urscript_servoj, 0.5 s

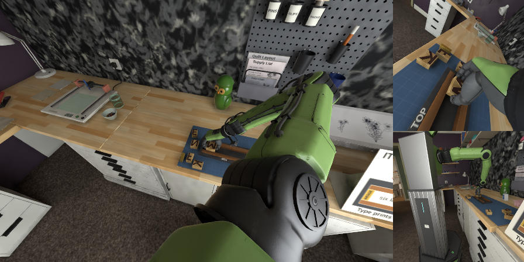R joints -56 90 98 7 70, 338 -440 786, 0 0 -100, 90 43 0, 45, tips 15 17 124, 24 77 125, 7 77 125, -10 43 56. Torso joints 696. Base. Head -48 50. Camera 101 -58 1447, 43 -48 -77, -74 -67 0
servoj([-0.9710, 1.5795, 1.7109, 0.1227, 1.2201])
rq_move(135)
set_thumb([0.015, 0.017, 0.124])
set_index([0.024, 0.077, 0.125])
set_middle([0.007, 0.077, 0.125])
set_ring([-0.010, 0.043, 0.056])
set_torso([0.696])
set_base([0.000, 0.000, 0.0000])
set_head([-0.8371, 0.8714])

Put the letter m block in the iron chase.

servoj([-0.9709, 1.5801, 1.7101, 0.1243, 1.2205])
rq_move(175)
set_thumb([0.016, 0.032, 0.122])
set_index([0.023, 0.070, 0.124])
set_middle([0.007, 0.069, 0.123])
set_ring([-0.010, 0.042, 0.056])
set_torso([0.685])
set_base([0.000, 0.000, -0.0001])
